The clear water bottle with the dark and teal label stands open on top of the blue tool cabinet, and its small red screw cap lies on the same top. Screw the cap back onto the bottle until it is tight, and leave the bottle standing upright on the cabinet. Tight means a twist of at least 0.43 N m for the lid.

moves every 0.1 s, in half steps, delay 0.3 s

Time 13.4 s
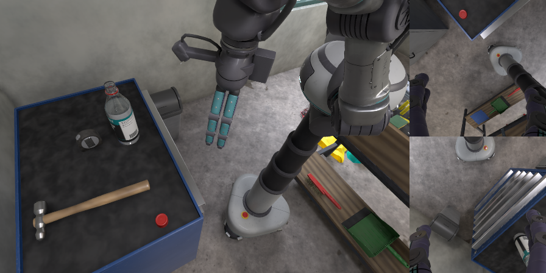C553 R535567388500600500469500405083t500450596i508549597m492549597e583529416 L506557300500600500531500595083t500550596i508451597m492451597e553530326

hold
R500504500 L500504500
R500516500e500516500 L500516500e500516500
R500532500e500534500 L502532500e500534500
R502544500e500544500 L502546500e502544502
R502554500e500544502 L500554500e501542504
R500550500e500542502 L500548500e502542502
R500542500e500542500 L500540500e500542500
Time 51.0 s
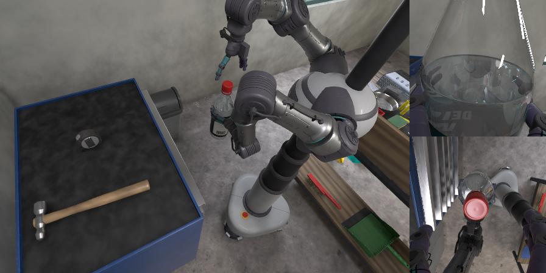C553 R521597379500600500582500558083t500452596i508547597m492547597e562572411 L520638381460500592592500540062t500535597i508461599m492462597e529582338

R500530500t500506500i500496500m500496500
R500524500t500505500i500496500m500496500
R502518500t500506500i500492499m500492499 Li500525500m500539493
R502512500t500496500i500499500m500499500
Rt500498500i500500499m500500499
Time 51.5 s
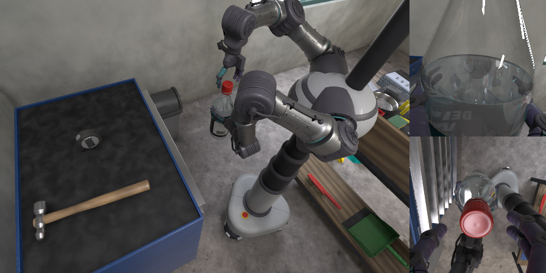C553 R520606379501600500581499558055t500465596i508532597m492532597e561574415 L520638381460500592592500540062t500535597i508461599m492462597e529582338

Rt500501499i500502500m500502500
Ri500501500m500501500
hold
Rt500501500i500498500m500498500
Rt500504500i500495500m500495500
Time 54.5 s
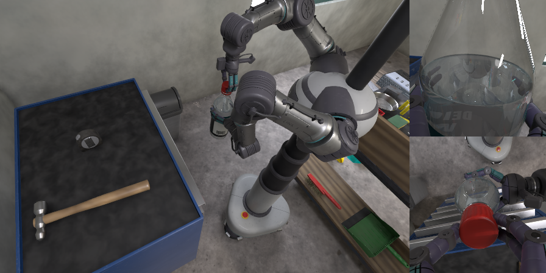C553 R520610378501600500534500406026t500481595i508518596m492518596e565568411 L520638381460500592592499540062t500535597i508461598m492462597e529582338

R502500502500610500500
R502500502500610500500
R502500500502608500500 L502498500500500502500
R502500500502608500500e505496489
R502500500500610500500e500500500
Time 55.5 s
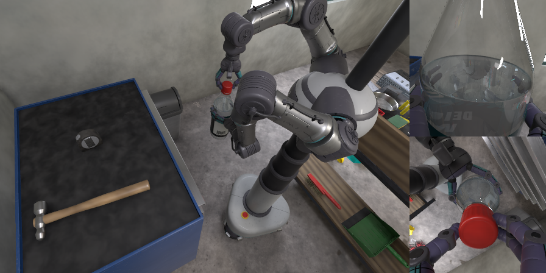C553 R520610379501600500400501509026t500481595i508518596m492518596e569565405 L520638381460500592592499540062t500535597i508461598m492462597e529583338

R506498503500538498500
R504500502500538498500e500498500
R504500501500536500500
R502498500500524500500e499500504
R502498500
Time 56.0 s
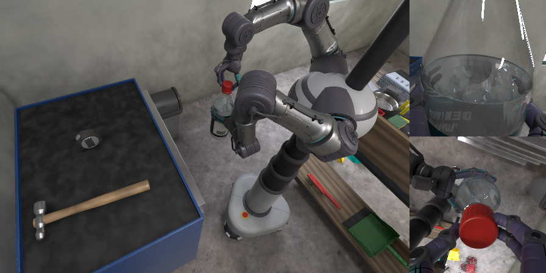C553 R521610379501600500425501567026t500481595i508518596m492518596e570564405 L520638381461500592592500539062t500535597i508462598m492462597e529582338

hold
hold
R502498500500514500500
R502500500500524500500
R504500501500520500500
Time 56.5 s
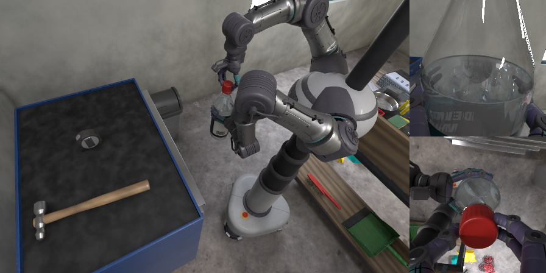C553 R521610379501600500437501578026t500481595i508518596m492518596e569564405 L520638381462500592592500538062t500535596i508462598m492462597e529582338

hold
R502498500
hold
hold
R502498498500512498500e498502504
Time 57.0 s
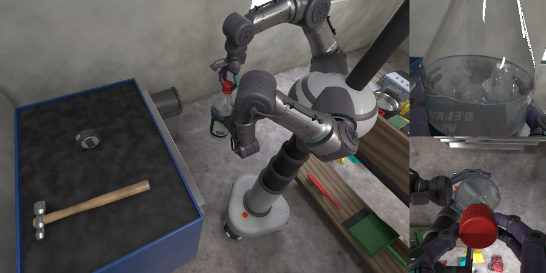C553 R521610379500600500445500584026t500481595i508518596m492518596e570564405 L520638381462500592592501538061t500535596i508462598m492463597e529582338

R502498498500518498500
R502500500500516500500e497502508
hold
hold
R502498500t500534476i500469483m500469483
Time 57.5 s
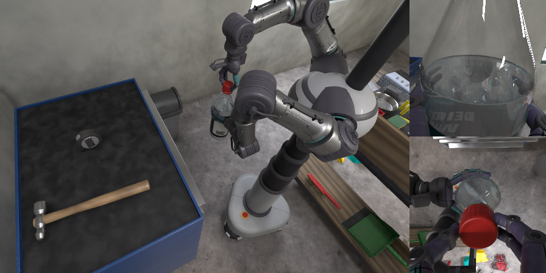C553 R521610379501600500449501586026t500481595i508518596m492518596e569564405 L520637381462500593593501538061t500535596i508462598m492463597e529582338

Rt500528485i500475489m500475489
Rt500511497i500491498m500491498
Rt500499500i500500501m500500501
Ri500501500m500501500
hold
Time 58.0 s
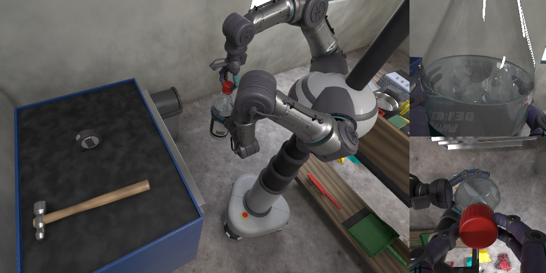C553 R521610379501600500452500587026t500481595i508518596m492518596e569564406 L520638381462500593593501538061t500535596i508462598m492463597e529582338

Rt500500499i500500499m500500499
Rt500498500i500502500m500503500
Rt500494500i500507500m500507500
Rt500489501i500512500m500510500
Rt500490501m500510500
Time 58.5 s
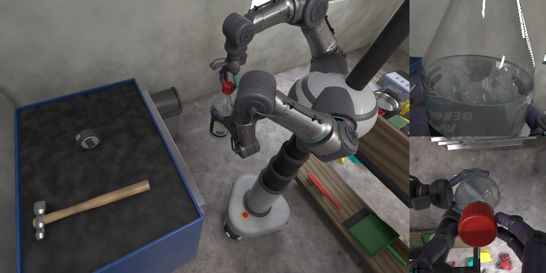C553 R521610379501600500453500588031t500478595i508521597m492520597e569564406 L520638381461500592592500539061t500535596i508462598m492462597e529582338

hold
hold
Rm500502500
Li500523501m500541492
hold
